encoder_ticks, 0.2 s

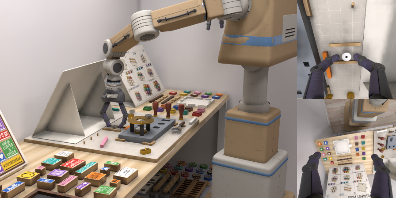R joints 132 30 -93 124 -84 40 96, 287 -195 401, 0 0 -100, 0 100 0, 126, tips 0 -74 146, 0 74 147. L joints 75 34 -108 56 -61 4 -54, 442 384 34, 0 0 -100, 98 20 0, 35, tips 0 26 146, 0 -26 146. Torso joints 600. Base. Camera -598 1701 540, 54 -81 -23, -83 -56 1
3547,2386,995,3461,1092,2501,3140,126,0,-74,146,0,74,147,2900,2435,819,2682,1357,2092,1437,35,0,26,146,0,-26,146,600,0,0,2048

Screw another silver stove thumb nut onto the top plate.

3547,2386,995,3461,1092,2501,3140,126,0,-74,146,0,74,147,2895,2433,818,2679,1362,2090,1437,35,0,27,146,0,-26,146,600,0,0,2048
